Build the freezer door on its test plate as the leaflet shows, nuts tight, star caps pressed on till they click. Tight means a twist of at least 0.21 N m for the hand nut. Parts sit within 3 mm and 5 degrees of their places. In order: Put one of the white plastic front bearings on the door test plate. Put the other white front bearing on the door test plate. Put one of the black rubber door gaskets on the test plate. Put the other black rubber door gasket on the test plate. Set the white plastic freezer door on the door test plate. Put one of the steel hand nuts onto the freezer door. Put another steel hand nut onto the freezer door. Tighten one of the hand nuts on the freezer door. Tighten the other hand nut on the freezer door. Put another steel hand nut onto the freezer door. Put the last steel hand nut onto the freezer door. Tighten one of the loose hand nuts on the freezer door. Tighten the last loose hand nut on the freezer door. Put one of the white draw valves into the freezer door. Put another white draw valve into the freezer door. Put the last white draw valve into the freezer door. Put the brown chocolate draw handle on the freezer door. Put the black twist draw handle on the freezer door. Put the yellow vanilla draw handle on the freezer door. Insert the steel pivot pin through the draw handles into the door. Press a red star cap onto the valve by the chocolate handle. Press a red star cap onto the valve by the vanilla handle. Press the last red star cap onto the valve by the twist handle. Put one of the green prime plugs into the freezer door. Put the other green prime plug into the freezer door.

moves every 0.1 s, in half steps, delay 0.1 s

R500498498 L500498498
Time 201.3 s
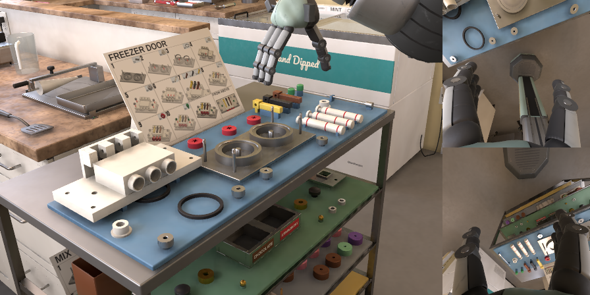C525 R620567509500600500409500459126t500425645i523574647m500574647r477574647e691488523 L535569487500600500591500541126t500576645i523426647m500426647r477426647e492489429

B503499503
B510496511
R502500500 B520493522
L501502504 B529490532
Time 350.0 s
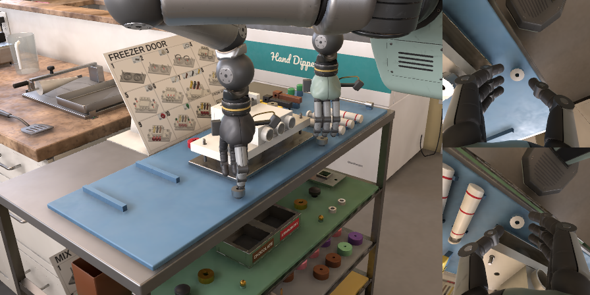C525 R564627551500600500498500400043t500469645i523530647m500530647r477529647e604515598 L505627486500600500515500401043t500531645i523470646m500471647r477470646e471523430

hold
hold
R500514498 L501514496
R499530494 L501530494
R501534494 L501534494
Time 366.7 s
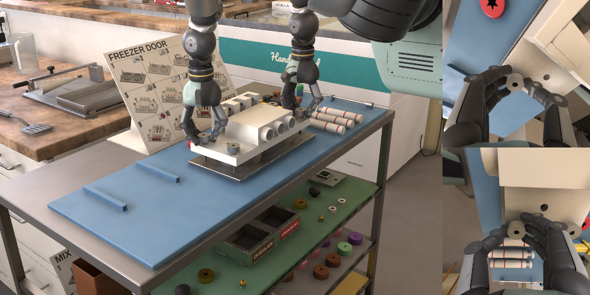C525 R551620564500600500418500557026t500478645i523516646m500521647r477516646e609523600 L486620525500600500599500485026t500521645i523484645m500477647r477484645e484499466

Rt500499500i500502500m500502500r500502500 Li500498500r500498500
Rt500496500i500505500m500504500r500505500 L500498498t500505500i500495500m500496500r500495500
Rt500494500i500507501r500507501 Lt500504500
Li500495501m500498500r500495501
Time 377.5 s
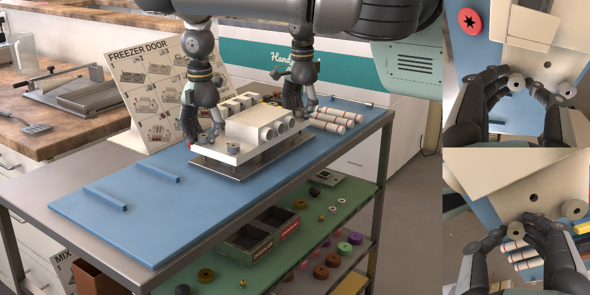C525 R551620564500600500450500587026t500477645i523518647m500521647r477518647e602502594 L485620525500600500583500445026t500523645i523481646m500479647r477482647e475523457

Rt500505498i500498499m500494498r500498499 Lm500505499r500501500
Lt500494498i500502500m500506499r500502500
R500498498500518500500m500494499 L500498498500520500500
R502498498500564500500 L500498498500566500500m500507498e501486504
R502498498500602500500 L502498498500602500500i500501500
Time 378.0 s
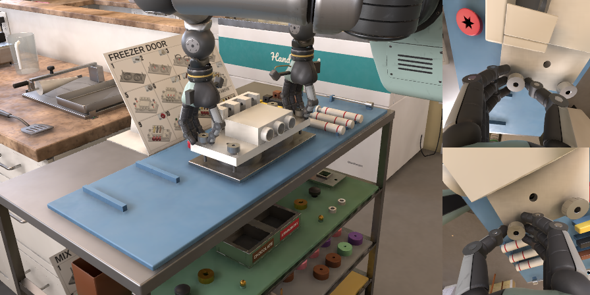C525 R551620564500600500461500592024t500478644i523516646m500520647r477516646e602504594 L485620525500600500575500434024t500521644i523482646m500479647r477483646e475521458

R502498498500616500500 L502498498500614502500t500495499e506474512
R502498498500618500500t500504499 L502498500500618500500
R502498498500618500500e506516508 L502498500500618500500
R503498497500618500500 L502498498500618500500e509474514
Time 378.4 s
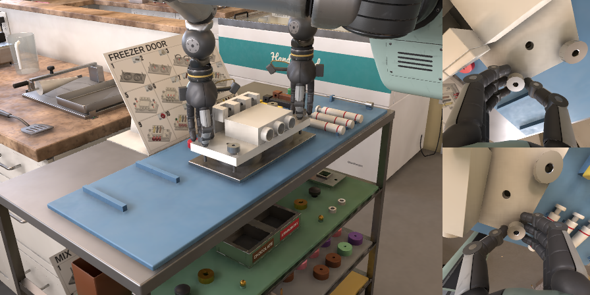C525 R551620564500600500546500589024t500478644i523516646m500520647r477516646e604508597 L485620525500600500499500400024t500521645i523482646m500479647r477483646e477516459

R501498496500618500500m500493498r500499500 L502498498500618500500
R500498498500618500500 L504498499500618500500
R502498498500618500500i500499500 L504498499500618500500e511474515
R502500498500618500500 L502498498500620500500
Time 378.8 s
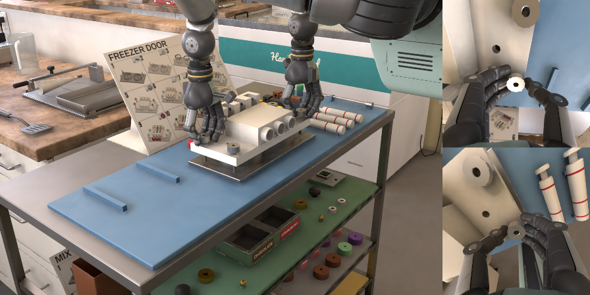C525 R551620564500600500598500520024t500479644i523516646m500520647r477515646e606513598 L485620525499600500421500438024t500521645i523482646m500479647r477483646e478510461

R500500498500618500500t500504499 L502498498500620500500e514472518
R500498498500620500500e502516502 L502498498500618500500
R500498498500618500500 L502500498500618500500
R500498498500618500500 L503500497500618500500
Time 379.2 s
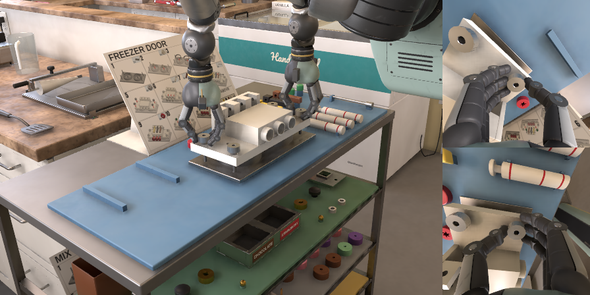C525 R551620564500600500576500436024t500479644i523515646m500520647r477515646e608517599 L485620526500600500403499524024t500521645i523482646m500480647r477483646e481504464

R500498498500616500500 L503498497500616500500e508488510
R502498498500614500500 L503498497500614500500e503496505
R500498498500614500500e500510500 L503498497500612500500e501502504
R500498498500612500500e495492497 L503498497500610500500t500494498i500501500m500506499r500501500e498508502
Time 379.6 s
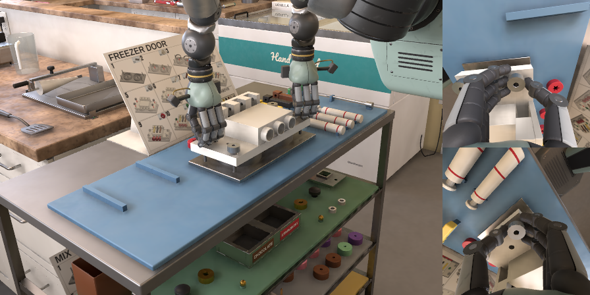C525 R551620564500600499499499400024t500479644i523515646m500520647r477515646e609520600 L485620526500600501456500590024t500521645i523482646m500480647r477483646e482501465

R500498498500612500500 L503498497500612500500e500504502
R502498498500612500500e498506500 L503498497500614502500e501504504
R502498498500612500500 L503498497500612502500
R502498498500612500500e495494497 L501498496500610500500e501500504
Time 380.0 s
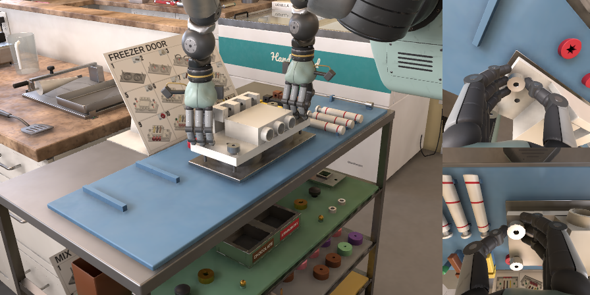C525 R551620564499600500424499435024t500479644i523515646m500520647r477515646e609521600 L486620526500600500539500592024t500521645i523483646m500480647r477484646e483501466

R502498498500614500500 L501498496500612500500e495512497
R500498498500612500500e498504500 L501498496500612500500
R500498498500614500500 L501498496500614500500
R500498498500614500500t500504499m500494498 L501498496500614500500r500501500
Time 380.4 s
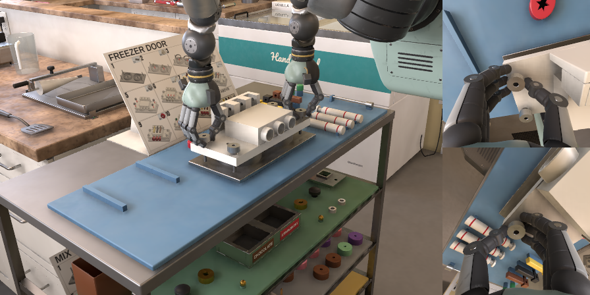C525 R551620564500600500401500514024t500478644i523515646m500520647r477515646e609521600 L486620525500600500595500531024t500521645i523483646m500479647r477484646e484500466

R502498498500578500500t500502500m500498500 L500498498500578500500t500498500m500503500e508492510
R500498498500532500500t500500499m500501500 L500498498500532500500t500501500m500501500r500499500
Rt500499500i500501500r500501500 Li500499500m500499500e496510499
Ri500502500m500501500r500502500 Lt500501500i500498500r500498500
